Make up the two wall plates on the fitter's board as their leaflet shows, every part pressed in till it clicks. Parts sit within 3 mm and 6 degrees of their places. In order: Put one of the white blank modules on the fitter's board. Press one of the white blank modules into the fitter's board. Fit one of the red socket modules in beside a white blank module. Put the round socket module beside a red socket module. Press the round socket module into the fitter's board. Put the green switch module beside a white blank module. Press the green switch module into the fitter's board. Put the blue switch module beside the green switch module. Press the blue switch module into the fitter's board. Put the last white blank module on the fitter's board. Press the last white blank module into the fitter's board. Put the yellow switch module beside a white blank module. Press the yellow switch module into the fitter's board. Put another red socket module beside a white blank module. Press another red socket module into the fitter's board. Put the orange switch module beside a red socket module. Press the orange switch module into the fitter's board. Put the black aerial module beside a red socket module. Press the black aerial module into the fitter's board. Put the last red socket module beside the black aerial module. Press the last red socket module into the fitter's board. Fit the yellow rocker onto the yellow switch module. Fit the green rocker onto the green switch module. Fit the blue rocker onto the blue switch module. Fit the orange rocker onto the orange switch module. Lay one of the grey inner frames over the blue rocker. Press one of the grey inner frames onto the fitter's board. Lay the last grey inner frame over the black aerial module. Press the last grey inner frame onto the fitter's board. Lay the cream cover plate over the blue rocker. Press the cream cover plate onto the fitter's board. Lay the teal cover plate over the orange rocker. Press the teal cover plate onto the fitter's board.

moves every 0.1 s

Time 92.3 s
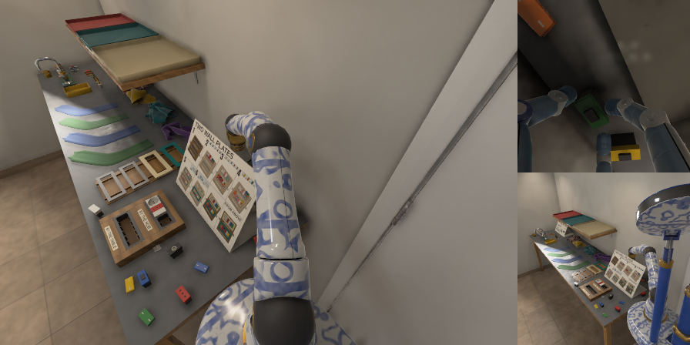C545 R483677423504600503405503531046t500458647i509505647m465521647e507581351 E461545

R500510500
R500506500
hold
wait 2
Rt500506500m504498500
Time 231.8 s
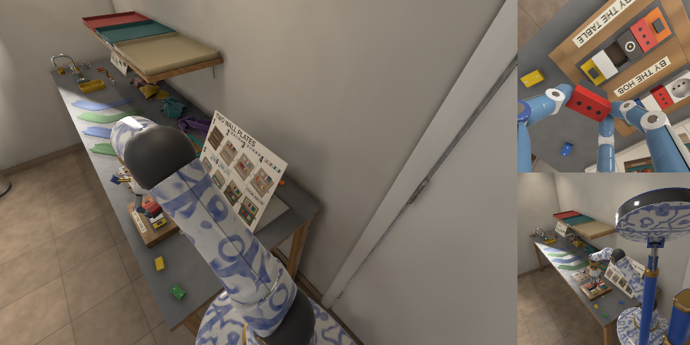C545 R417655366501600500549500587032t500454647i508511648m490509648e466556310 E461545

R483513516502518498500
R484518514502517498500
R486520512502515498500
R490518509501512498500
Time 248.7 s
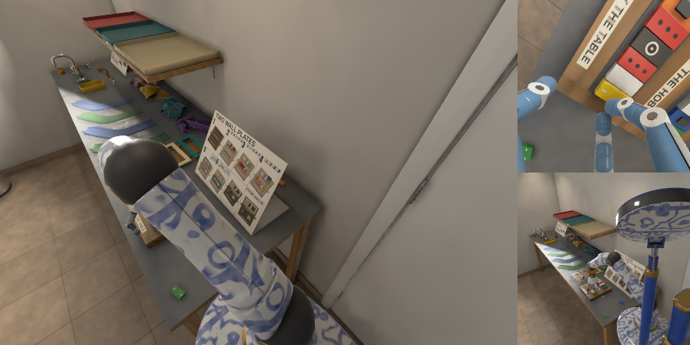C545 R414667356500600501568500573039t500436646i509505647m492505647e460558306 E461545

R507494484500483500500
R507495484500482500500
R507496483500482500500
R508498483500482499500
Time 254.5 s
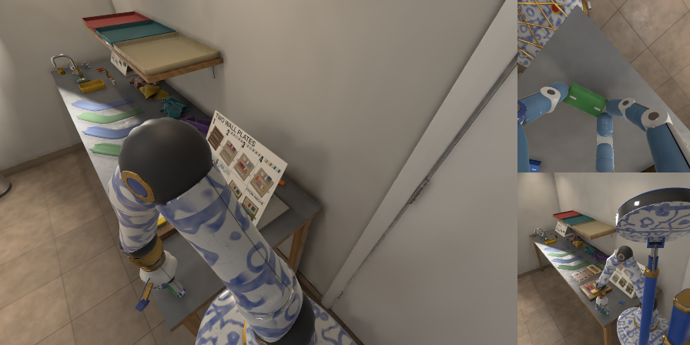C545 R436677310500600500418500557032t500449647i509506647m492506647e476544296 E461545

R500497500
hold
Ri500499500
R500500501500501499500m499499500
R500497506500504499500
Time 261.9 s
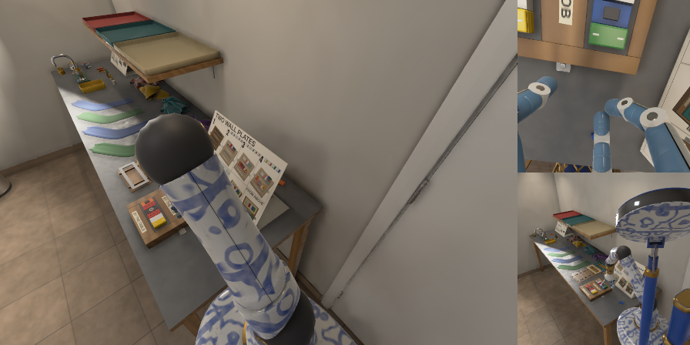C545 R451664364499600501596500529038t500437647i509505647m492502646e474549306 E461545

R527503476499519500500
R527505476499519499500
R527508476499519499500
R526510476500518500500
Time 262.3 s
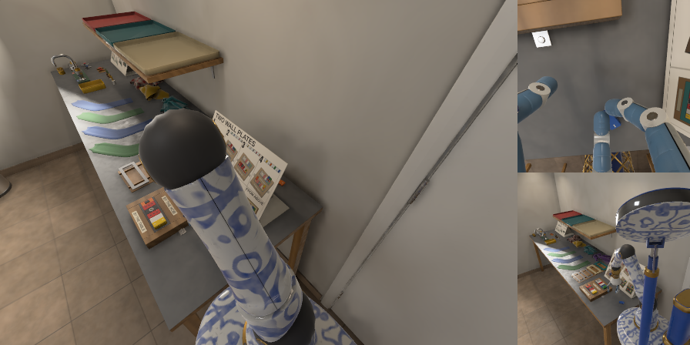C545 R463666353500600500600500500038t500437647i509505647m492502646e479544301 E461545

R527512476500518500500
R526513476499518499500
R525515478499518499500
R524515479499517500500
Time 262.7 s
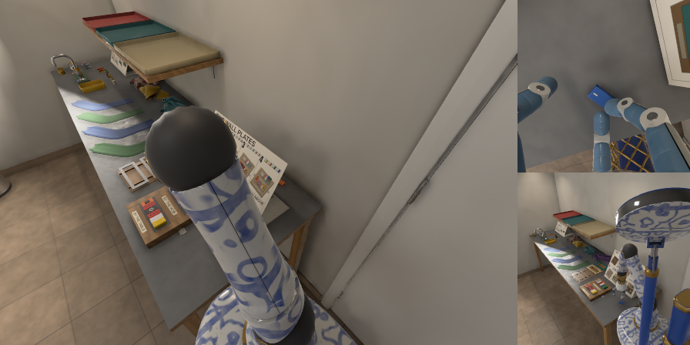C545 R474672343500600500596500473038t500437647i509505647m492502646e482542298 E461545

R519512483499513500500
R513508488499509499500
R507504494500505499500
hold
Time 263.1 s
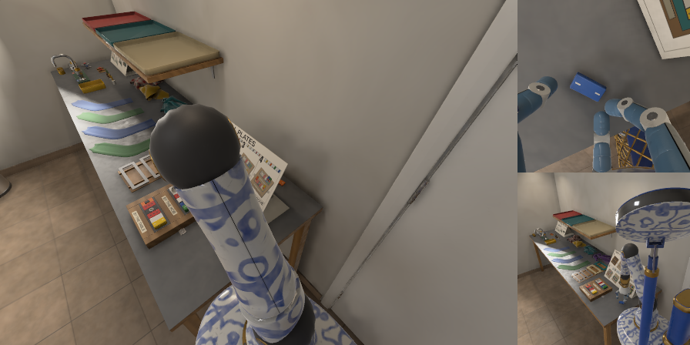C545 R479675338500600500592500462038t500437647i509505647m492502646e483541299 E461545

hold
hold
R502508500500501500500t500498500
R503516500
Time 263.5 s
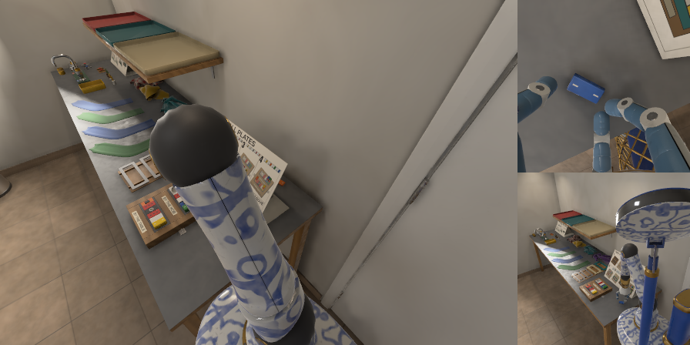C545 R480678338500600500592500461039t500436647i509505647m492502646e483542300 E461545

R502516500
R500512500t500499500
R498509501t500499500
R497507501
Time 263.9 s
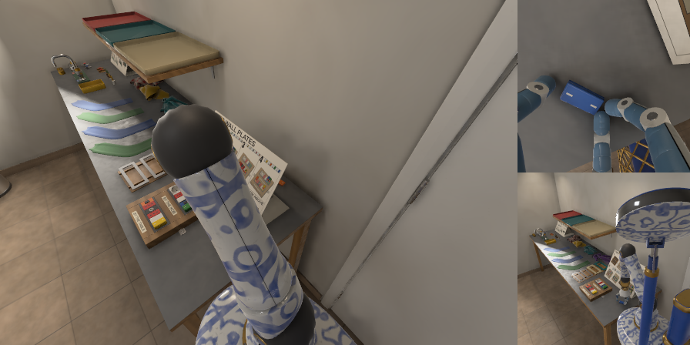C545 R479683338500600500592500461040t500435647i509505647m492502646e480545306 E461545

Rt500499500
R499501500
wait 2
Rt500506501
hold
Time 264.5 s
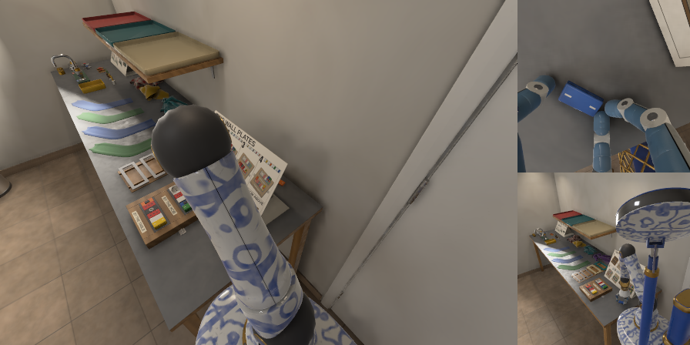C545 R479683339500600500592500461039t500435647i508506646m492502646e480546306 E461545

Rt500506501
Rt500506500
Rt500506500
Rt500506500
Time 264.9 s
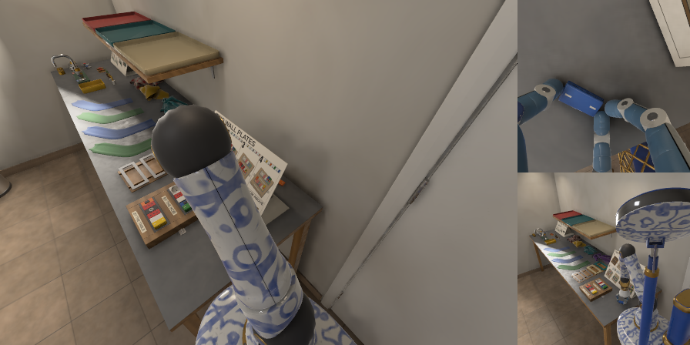C545 R479683339500600500592500461033t500444647i508506646m492502646e480546306 E461545

Rt500506500
Rt500506500
Rt500506500
Rt500507500
hold
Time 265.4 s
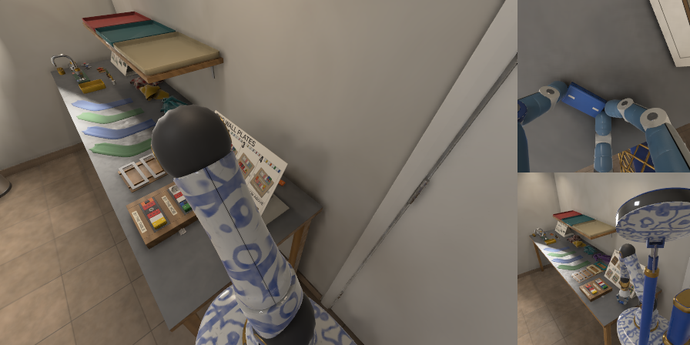C545 R479683339500600500592500461031t500448648i508506646m492504646e480546306 E461545

Rt500505500
R500499499
R500493499
R501485500
R501482500
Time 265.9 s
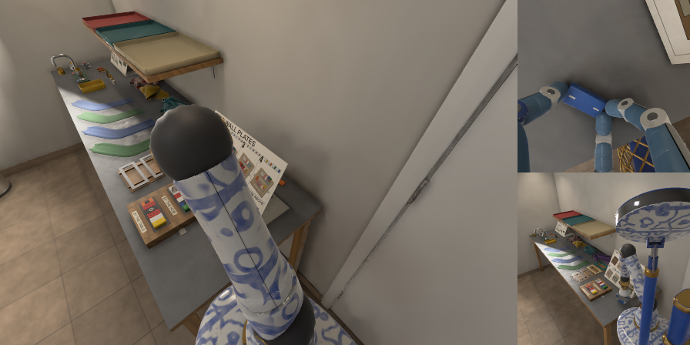C545 R479680339500600500592500461031t500448648i508506647m492505647e481544303 E461545

R500485500
R500492500
hold
R500500500i500499500
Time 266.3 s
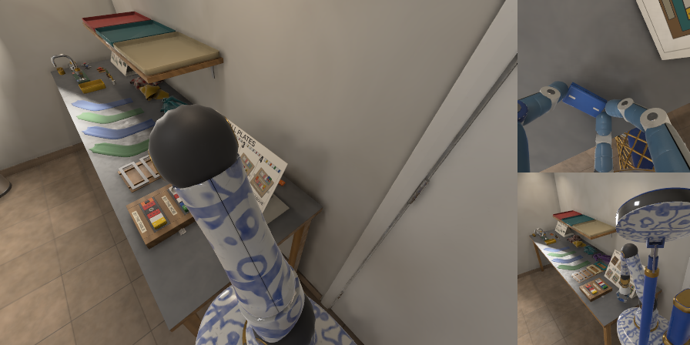C545 R479676339500600500592500461031t500448648i508506647m492505647e483542299 E461545

hold
R499499501
R493495507499496500500
R487490514499491501500
R481486520499486501500
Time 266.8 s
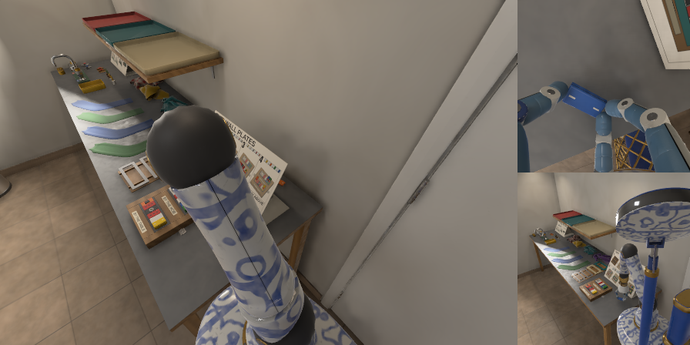C545 R476674342500600499594500467031t500448648i508506647m492505647e482542299 E461545

R476483525500483501500
R473483528500482502500
R473484528499482502500
R473485528499481502500
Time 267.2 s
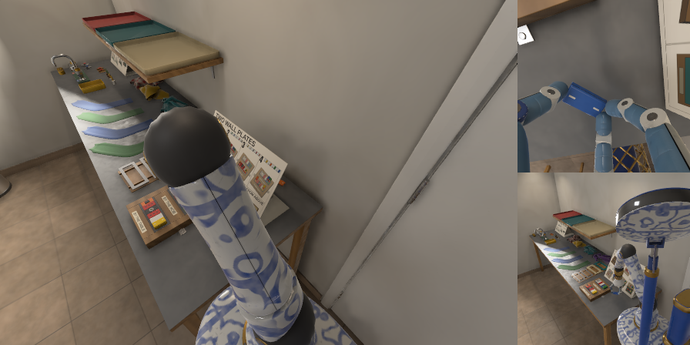C545 R465667353498600497600502493031t500448648i508506647m492505647e480544302 E461545

R473486528500481502500
R474490528501481502500
R474494528501481501500
R475496528501482501500
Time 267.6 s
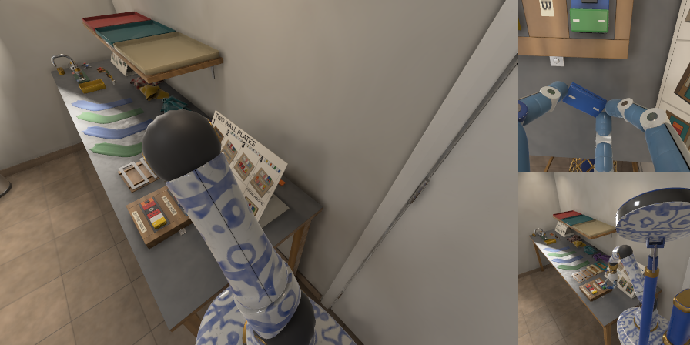C545 R453662366497600496597503523031t500449648i508506647m492505647e475549308 E461545

R475498528501482501500
R476502528501482501500
R477505527501482500500
R479510526502482499500
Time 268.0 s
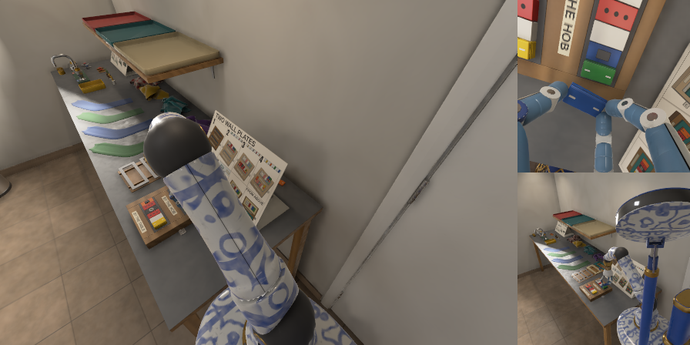C545 R442663378498600496587503549031t500449648i508506647m492505647e470557316 E461545

R482514524503483498500
R487514519503487498500
R492511513503491498500
R496505506
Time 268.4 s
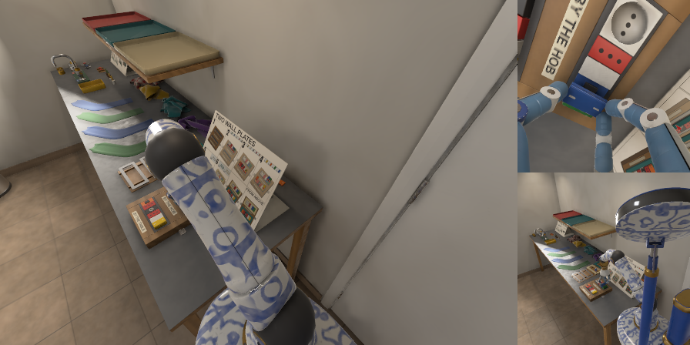C545 R436669387503600499575498566031t500449648i508506647m492505647e465566323 E461545

R499501502501499500500
hold
hold
R500503500
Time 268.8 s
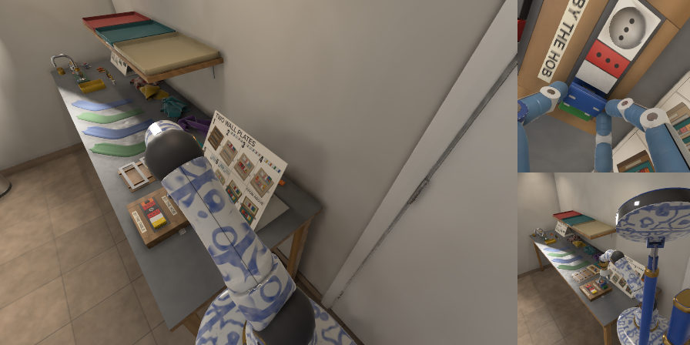C545 R436669387503600500575498566031t500449648i508506647m492505647e465566323 E461545

R500506500501500500500
R500507500
R500507500
R500507500
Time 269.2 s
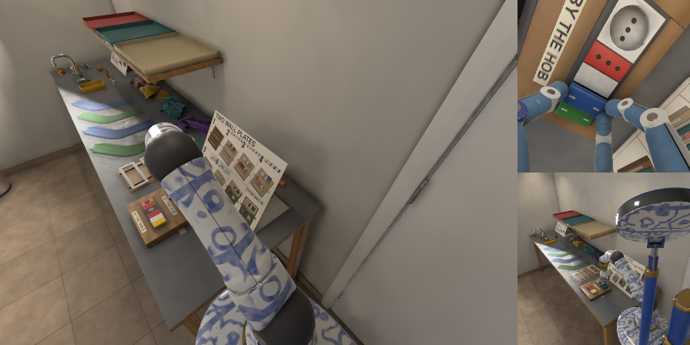C545 R436672387503600501575497566031t500449648i508506647m492505647e464567323 E461545

R500507500
R500504500
R500502500
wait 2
Rt500495500i500498500m499500500
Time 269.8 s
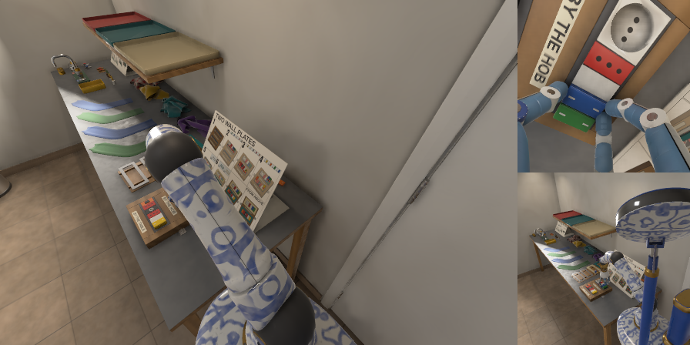C545 R436674387502600501575498566031t500448648i508506647m492505647e464568324 E461545

Ri501497500
hold
Rt500495499i500498499
Rt500495499i500498499
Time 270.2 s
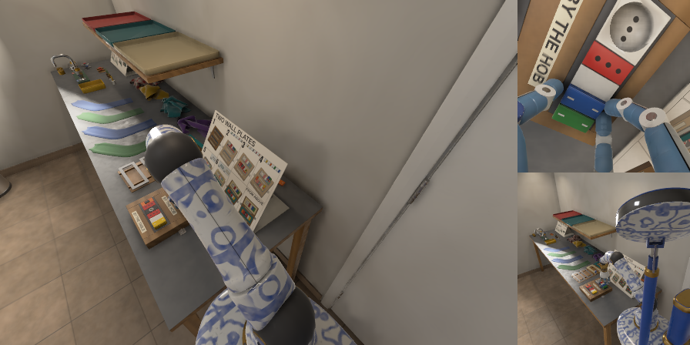C545 R436674387503600501575497566036t500442647i508505646m491505647e463568324 E461545

Rt500495499
Rt500496500i501498500
Ri501499500
Rt500498500i501499501
Rt500498500
Ri500498500
Rt500498500
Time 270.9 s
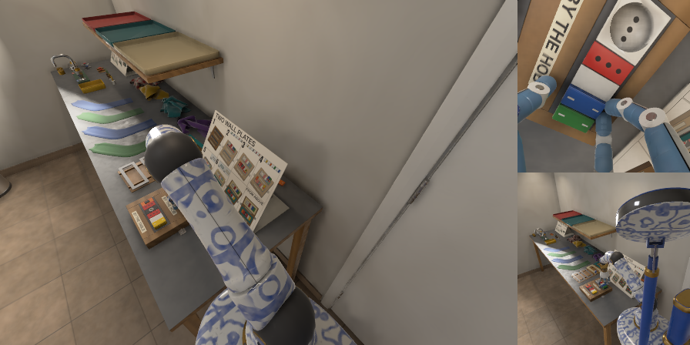C545 R436674387503600501575497566040t500436647i509505647m491505647e463568324 E461545

R500498500
R501490501t500498500i500498499
R502483501
R496487496499501501500i500499500
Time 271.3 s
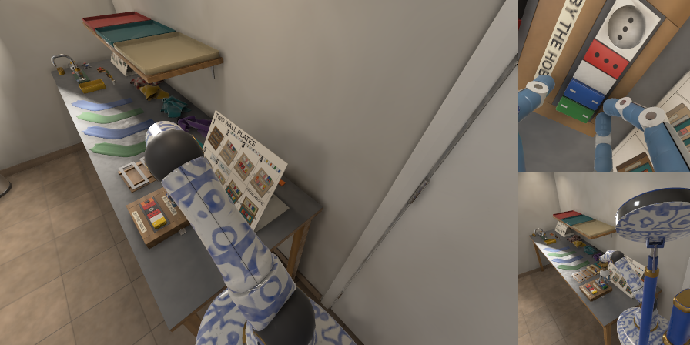C545 R436670388503600501575497566041t500434647i508503646m491505647e465566323 E461545

R489497490499502502500t500499500i500501500
R487502488499503501500
R489504489499503501500t500501500i500501500
R494506494t500501500
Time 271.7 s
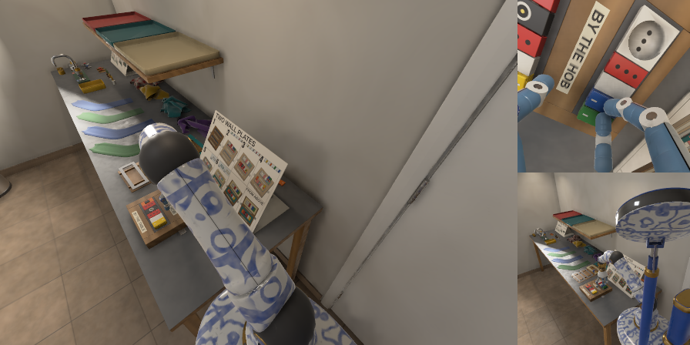C545 R431670383500600500577500563041t500434647i508504646m491505647e463565321 E461545

R498507498
R500507500
R500506500i500501501
R500507500i500502501
Ri499503501
hold
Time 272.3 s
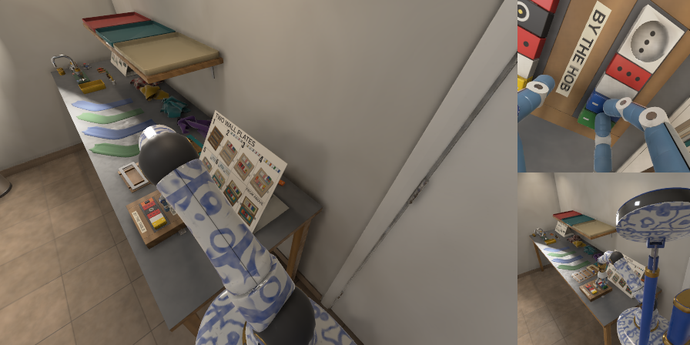C545 R431671383500600500577500563040t500434647i508504646m491504646e462566321 E461545

hold
R500499500t500502500i500504502
R500492499i501506503
R501487500
R501486500t500501500i501499500
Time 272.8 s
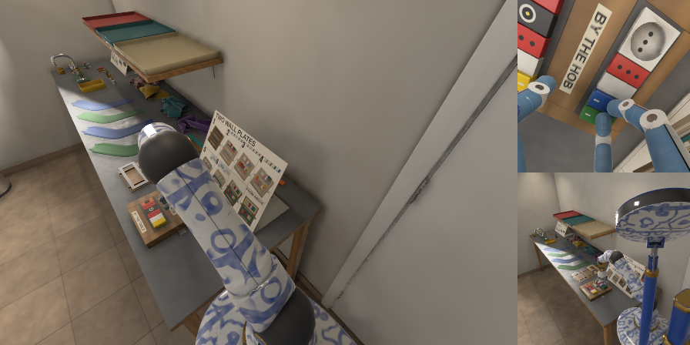C545 R431668383500600500577500563042t500436647i509509648m491505647e463565320 E461545

R500491500i500497499
Ri500496498
hold
hold
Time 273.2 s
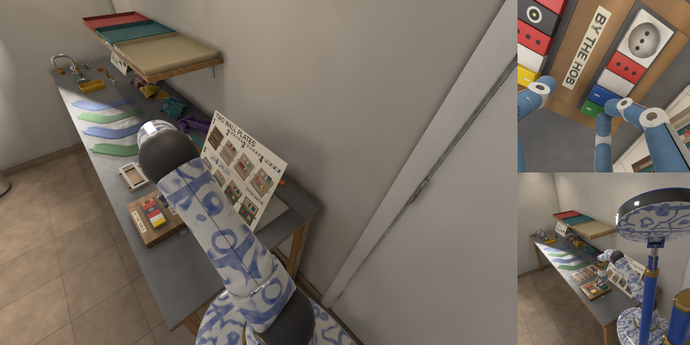C545 R431666383500600500577500563040t500436647i509505647m491505647e464564320 E461545

Rt500526500m501500500
R500500500t500524501
Rt500522501
Rt500517500
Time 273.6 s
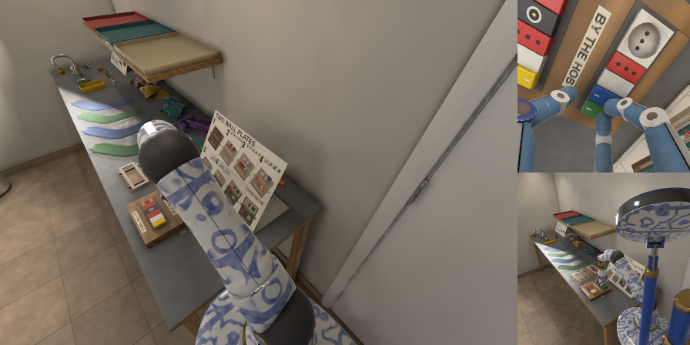C545 R431666383500600499577500563022t500461648i509505646m491505647e464564320 E461545

Rt500517499
Rt500517498
hold
hold
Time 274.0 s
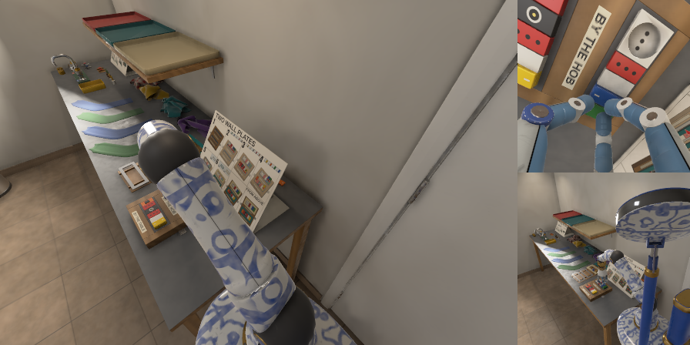C545 R431666383500600499577500563010t500480646i509505646m492505646e464564320 E461545

hold
hold
R510496496501496501500
R520492491502491502500
R530487486504488503500
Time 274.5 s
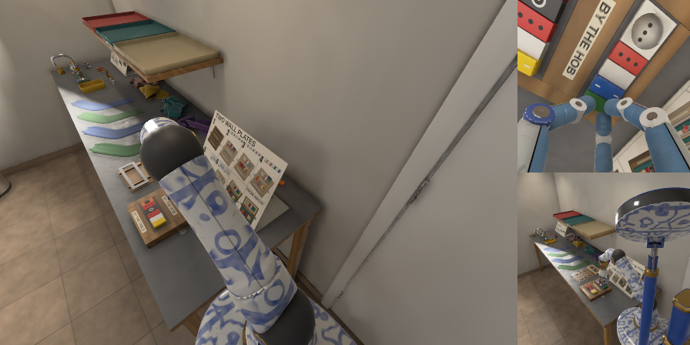C545 R435665381499600501573500568009t500481646i509505646m492505646e467559318 E461545

R537485483504485504500
R541483482505483503500
R542483482505483503500
R541484482505483502500
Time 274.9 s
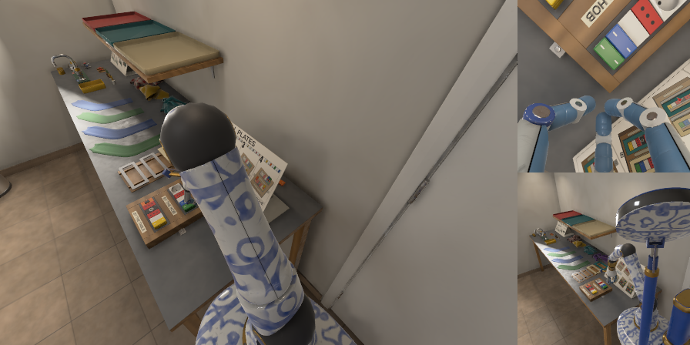C545 R452658373491599508554498584009t500481646i509505646m492505646e483545309 E461545

R541485483505483502500
R542485484505482502500
R543485484506482501500
R542486485506483500500
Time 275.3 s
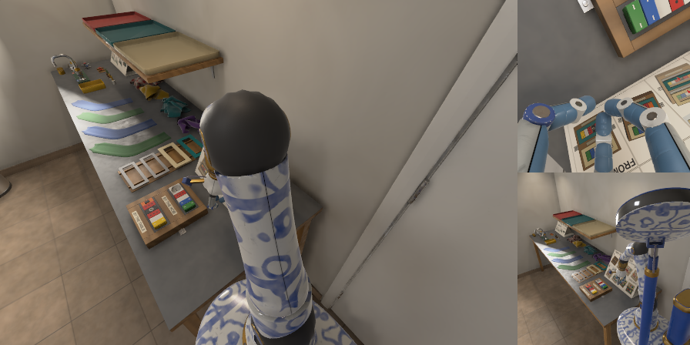C545 R470651366485598514530491595009t500481646i509505646m492505646e499537298 E461545

R542487486506483500500
R542488488507483500500
R542489490507484500500
R541491492507484499500
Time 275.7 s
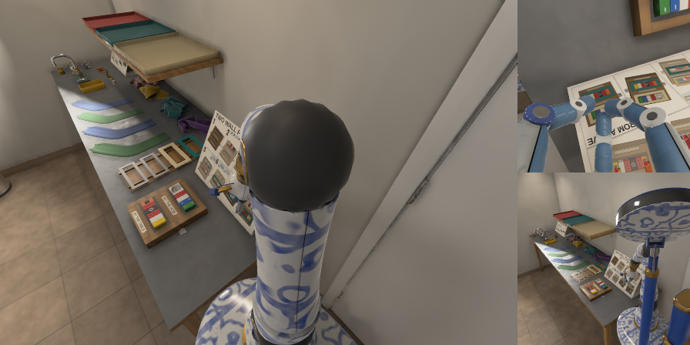C545 R488646360479596520505481598009t500481646i509505646m492505646e510534285 E461545

R540492495507483499500
R541493497507483498500
R541495500508484498500
R538498504508484497500
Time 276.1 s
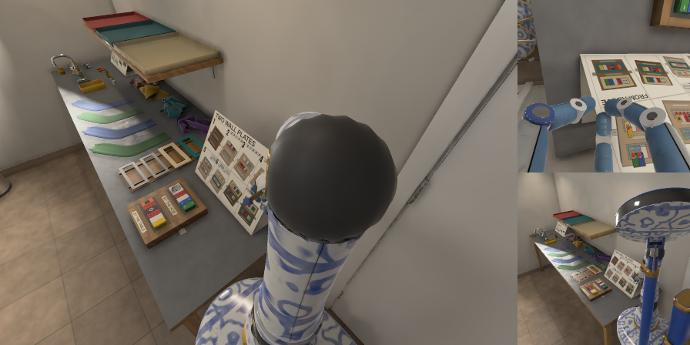C545 R506643359475593526481469593009t500481646i509505646m492505646e514533279 E461545

R537500508508483496500
R536503512507483496500
R534505517507484495500
R532508522508484494500
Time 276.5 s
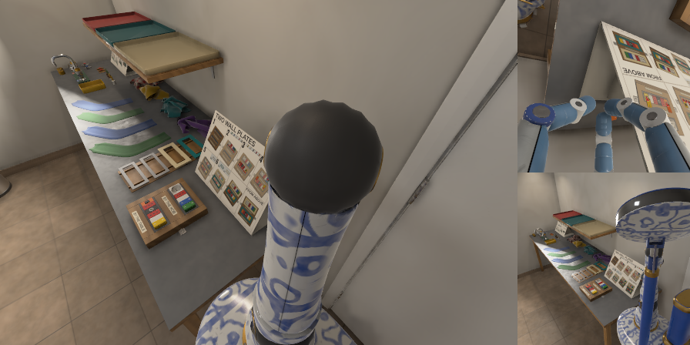C545 R521643364472592529456461581009t500481646i509505646m492505646e514534288 E461545

R528510526508484494500
R525513533508485493500
R521517539508485491500
R512520543506486490500
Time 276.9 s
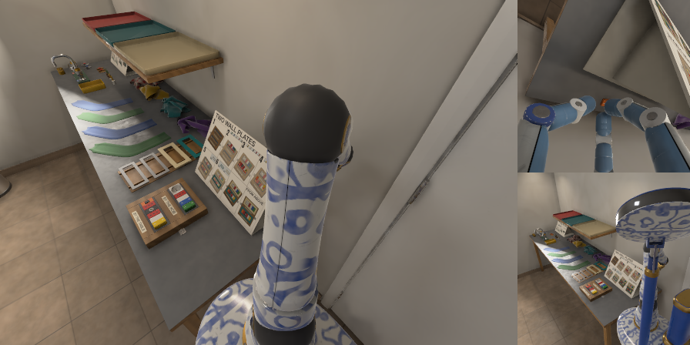C545 R533649378474591533435458563009t500481646i509505646m492505646e514539306 E461545

R504523546505489489500
R495525546504492489500
R488526545503494489500
R482526544501498490500
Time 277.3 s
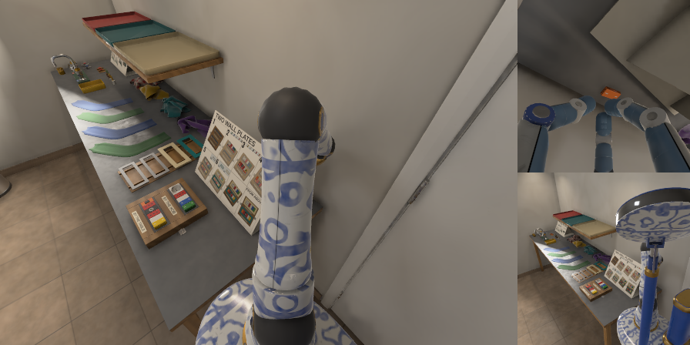C545 R532660398484593534421467551009t500481646i509505646m492505646e512548323 E461545

R478526543499501491500
R477525540498504493500
R478524537497506496500
R483520529497506498500
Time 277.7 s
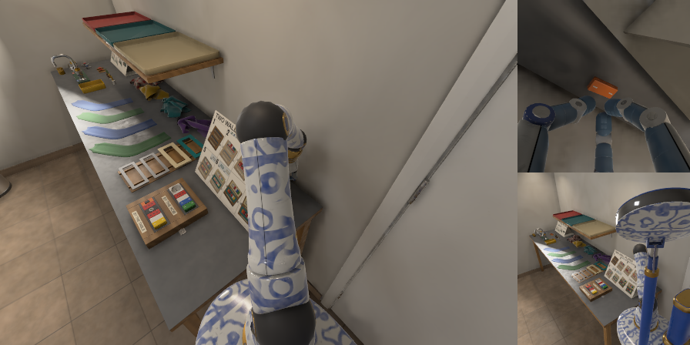C545 R524672415494595530420478556009t500481646i509505646m492505646e501562338 E461545

R488514520498505499500
R493507511
R497502504
R499499500501501500500
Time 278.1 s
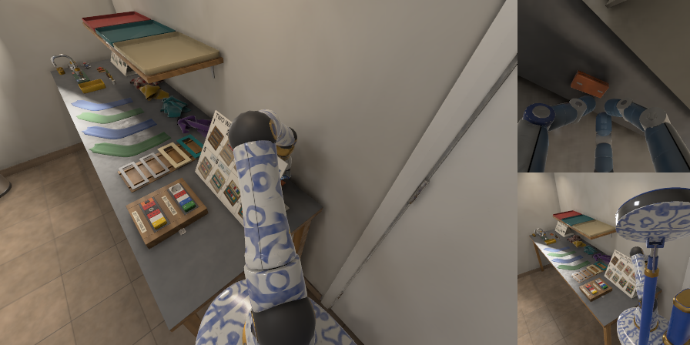C545 R521676421496596528423480560009t500481646i509505646m492505646e497568342 E461545

hold
hold
hold
R500500500e509497500
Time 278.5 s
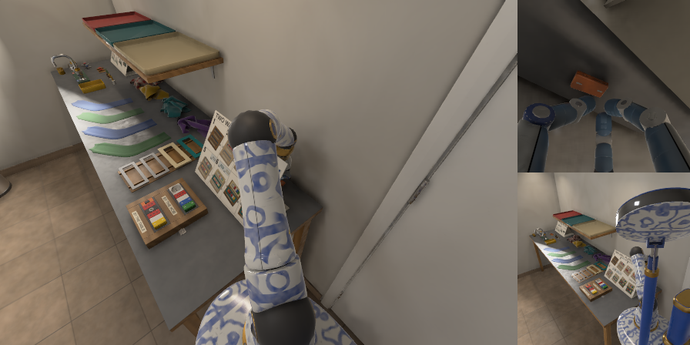C545 R521676421497596528423479560009t500481646i509505646m492505646e497568342 E461545

Re520493499
Re524493498
R501499500e524494498
Re523496498
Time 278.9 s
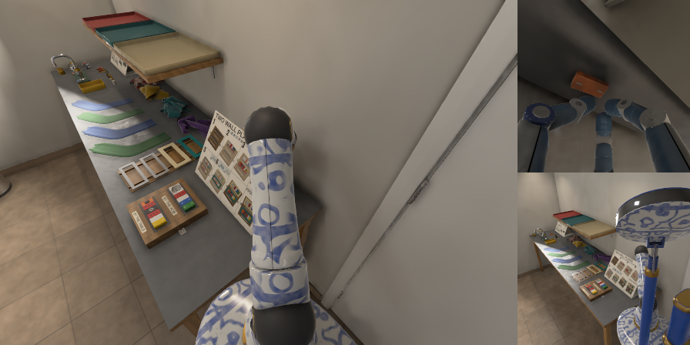C545 R521676421497596528423479560009t500481646i509505646m492505646e507565341 E461545

Re521497498
hold
hold
hold
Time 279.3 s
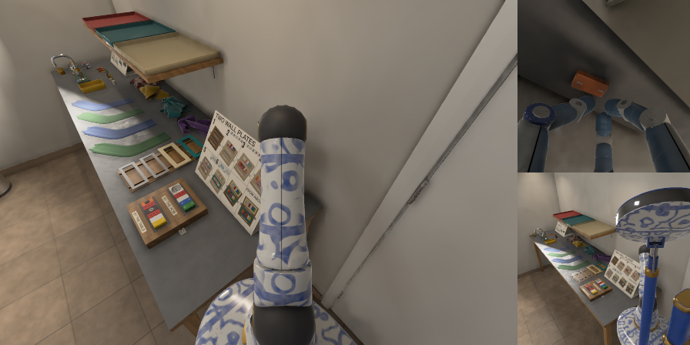C545 R521676421496596528423479560009t500481646i509505646m492505646e512564340 E461545

hold
R499508501
R498515501
R499514500
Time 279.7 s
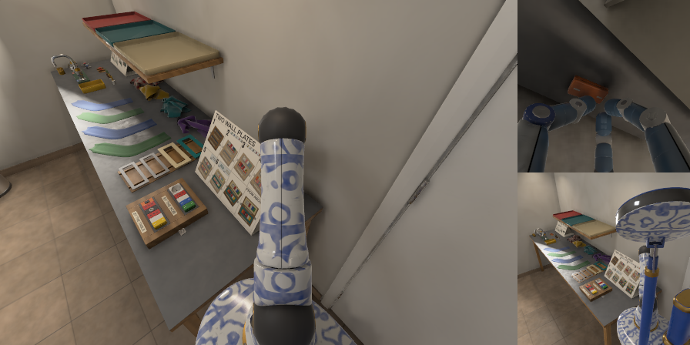C545 R521680421496596528423479560009t500481646i509505646m492505646e512566342 E461545

R500509498
R503504494
R505504489499500501500t500498501
R508503484498500502500t500494503
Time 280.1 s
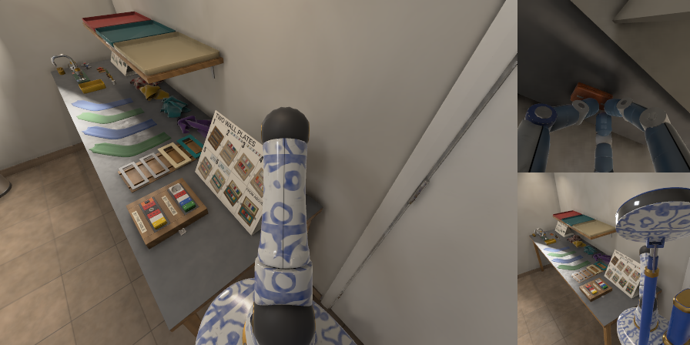C545 R522681418496596528423479560006t500486644i509505646m492505646e513566342 E461545

R509502480497499503500t500490505
R510502478497499503500t500486506
R510502478497500503500t500483506
R510503478497500503500t500481506
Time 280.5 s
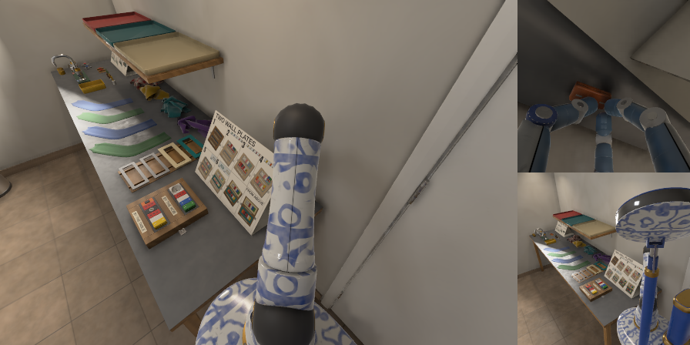C545 R526681409492597525424478561008t500483646i509505646m492505646e519562338 E461545

R510504478497499503500t500480505
R511504478497499503500t500480505
R511505478497500503500t500481504
R511505478497500503500t500484504
